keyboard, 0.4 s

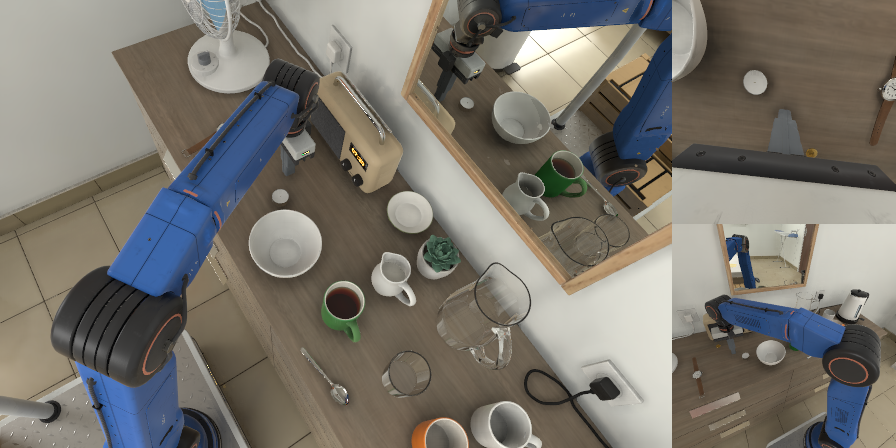R -13 935 579, 0 100 0, -54 0 84, 0. Camera 952, 9 90 43, 99 -10 0

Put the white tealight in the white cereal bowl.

> a1 r18 s4 z40
